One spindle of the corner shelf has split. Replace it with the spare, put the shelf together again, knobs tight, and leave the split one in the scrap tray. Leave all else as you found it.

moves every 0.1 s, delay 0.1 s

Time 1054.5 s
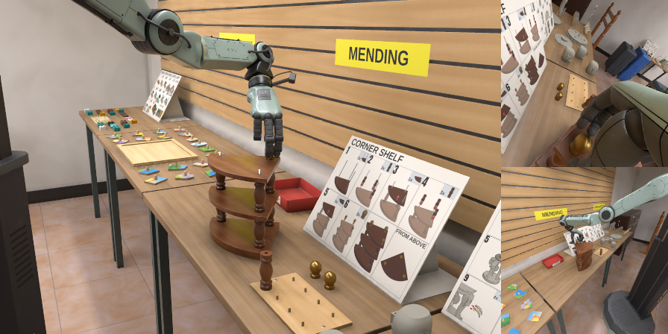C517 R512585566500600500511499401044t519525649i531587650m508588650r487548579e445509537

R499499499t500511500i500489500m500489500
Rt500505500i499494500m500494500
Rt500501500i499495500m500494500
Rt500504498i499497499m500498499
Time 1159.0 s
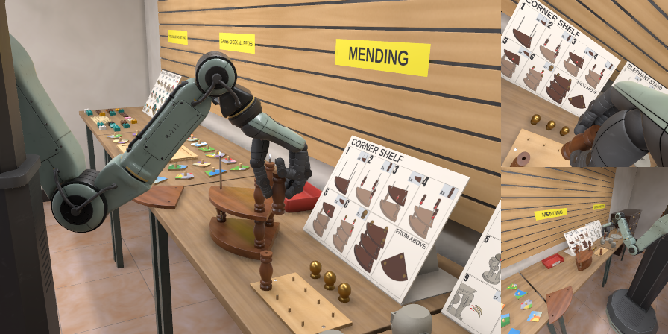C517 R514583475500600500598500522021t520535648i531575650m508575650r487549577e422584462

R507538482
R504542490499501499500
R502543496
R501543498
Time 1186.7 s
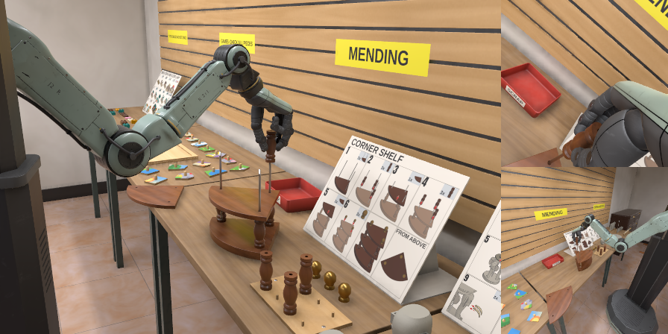C517 R512581566500600500586500551016t519539648i531574649m508574649r486552568e430570501

R500483501t502519494i498491497m500490496
R500486501t502512496i498494498m500494497r500500499
R499491500
Rt502511496
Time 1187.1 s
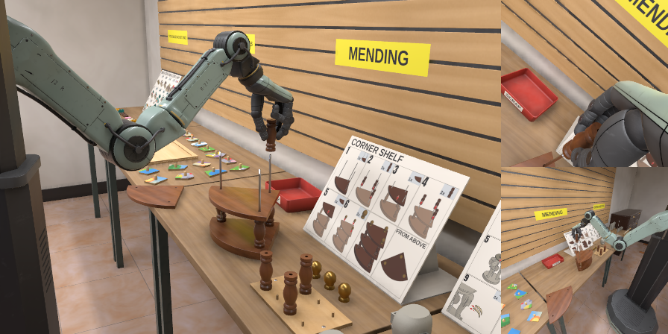C517 R512574566500600500586500551017t520539648i531574649m508574649r486552567e433567503

Rt501514496i499493498m500493497
Rt502518495i499491497m500492497r500500501
Rt502521493i499490496m500490496
R501497497
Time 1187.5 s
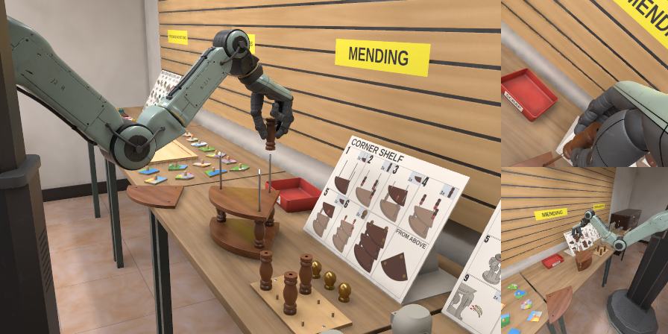C517 R512574566500600500586500551016t520539648i531574649m508574649r486552567e433566503

R503492492500501500500t502519494i498490497
R506490481500502500500i498491497
R510493467500503500500
R513497459500504500500
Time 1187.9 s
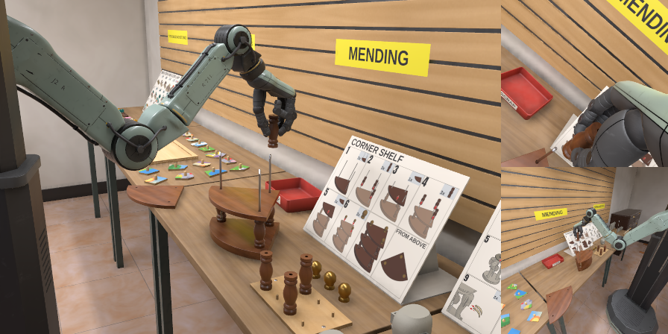C517 R514571560501600500587500549016t520539648i531574649m508574649r486552568e434566502

R514499457500505500500t502517494m500491496
R513500457500505500500
R512500457500504500500
R512499457499504500500
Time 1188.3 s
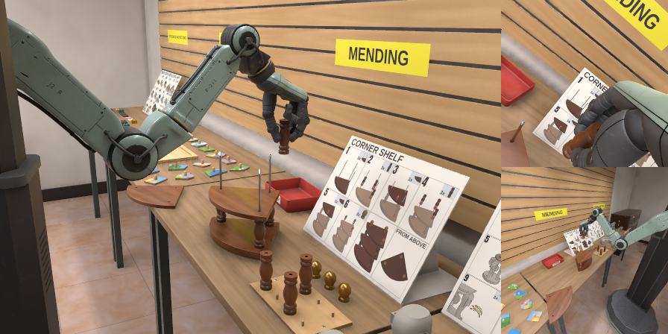C517 R520570541501600501590499543016t520539648i531574649m508574649r486552568e436569493

R512500457499504501500
R513500458500504501500t503518494
R514500458500505500500
R513501457499505500500t503522493i498490497m499489496
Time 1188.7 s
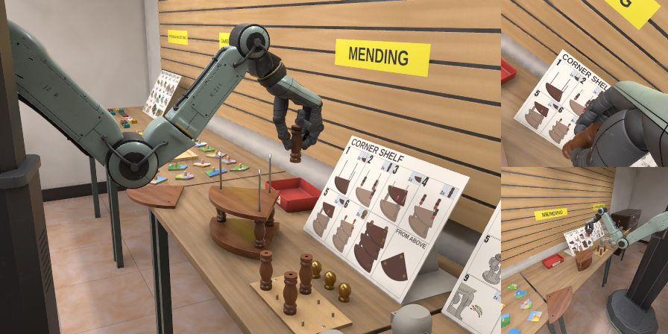C517 R526570522500600501593500537016t520539647i531574649m508574649r486552568e439570484

R511504457499505500500t502518494i498491497m499491496
R509507458500505500500t503520494i498490497m500490496
R508509458500505500500t502517495i498491497m500491496
R508511457499505500500t502518494i498490497
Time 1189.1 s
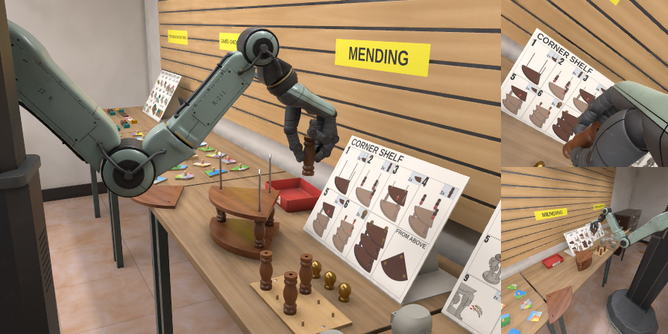C517 R531573503500600500595500530016t520539648i531574649m508574649r486552568e440571476

R507514457499505500500
R507514457500505499500t502517494i498491497
R508514458500506499500t502520494i498490497m500490496
R508515459499506500500t503522492i497488496m500489495
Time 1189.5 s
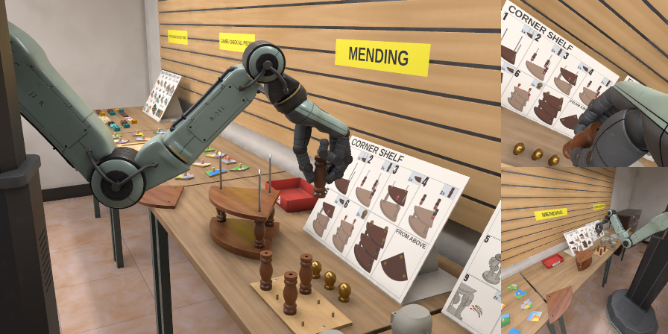C517 R535579483501600500597499522016t520539648i531574649m507574649r486552568e438574467

R507516460499505500500t502520493i498489496m500490495
R506521464500505500500t502521493m500489495
R505530470500504500500t502522492i498488496
R504537479
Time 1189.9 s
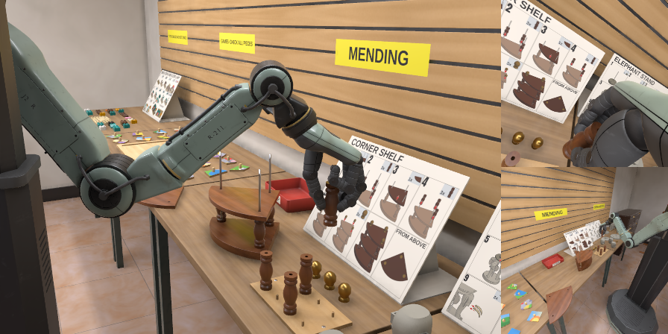C517 R538588466500600500599500515016t520539648i531574649m508574649r486552568e437575460

R503543489
R503545495
R502545498
R502544499
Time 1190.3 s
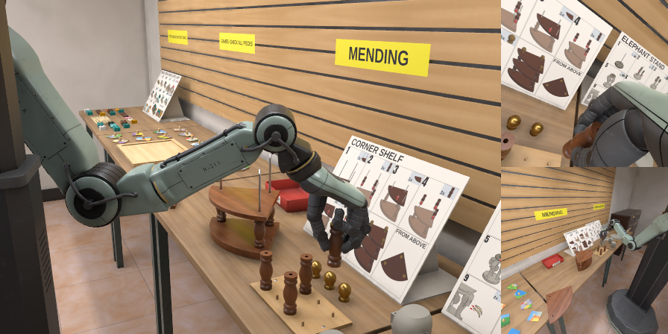C517 R540607461499600500599501514015t520540648i531574649m508574649r486552568e431579458

R501544499
R500539499t503521492
R499530499
R499519500
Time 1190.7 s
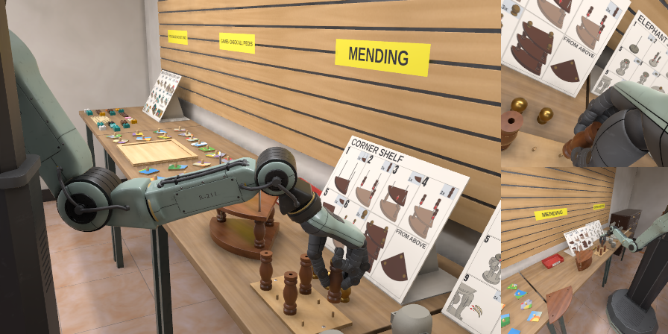C517 R540625461499600500599501514015t520540647i531574649m508574649r486552568e427581458

hold
R500501501t502515496i498491498m500492497r500500499
Rt501514496i498492497m500493497
hold
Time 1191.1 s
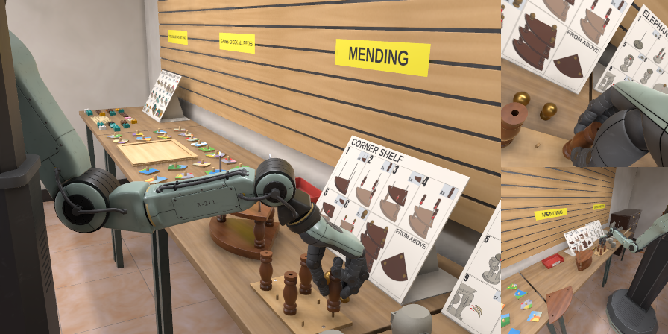C517 R540628461500600500599500514016t520539648i531574649m508574649r486552567e426581458

Rt501514496i498492497
hold
R500501500t502516495r500500501
R500502500
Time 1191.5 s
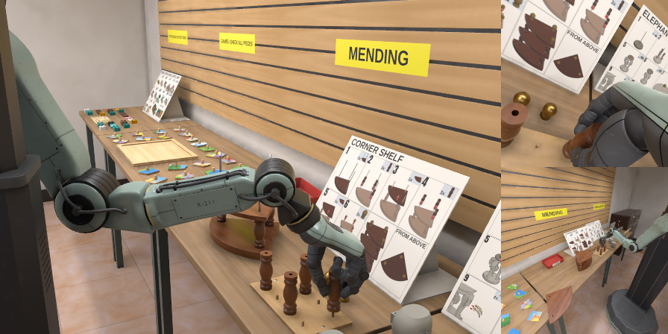C517 R540628461500600500599500514016t520539648i531574649m508574648r486552567e426581458

R500503500
R500503500
R499502500
R499502500
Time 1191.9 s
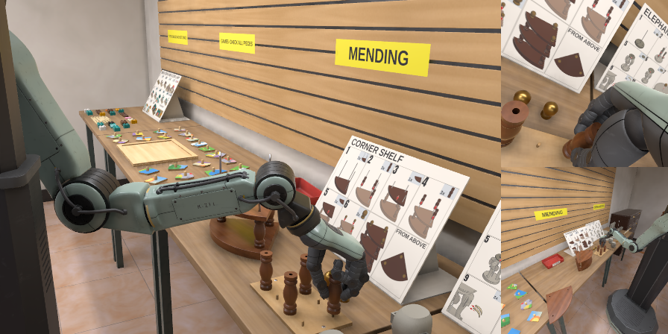C517 R540630461500600500599500514016t520539648i531574649m508574649r486552568e426581458

R500503500i498491498m500492497
R500503500
R500502500i498491497
R500502500
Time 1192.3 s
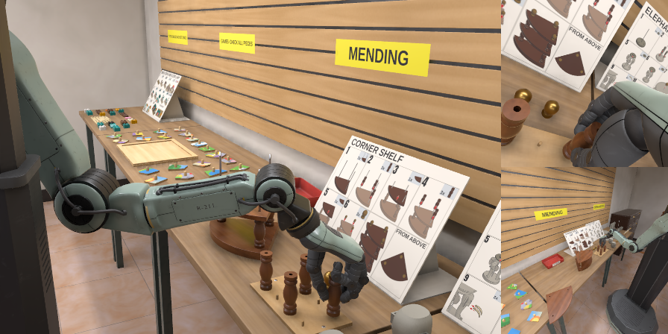C517 R540631461500600500599500514016t520539648i531574650m508574649r486552568e426582458

Rt502515496i498492497m500493497
R500500500t502514496
hold
hold
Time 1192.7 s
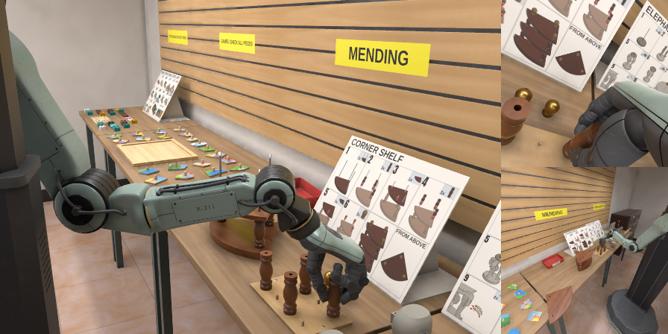C517 R540631461500600500599500514016t520539648i530574649m508574649r486552568e426582458

R500501500
hold
R500502500
R499502500
R499502500
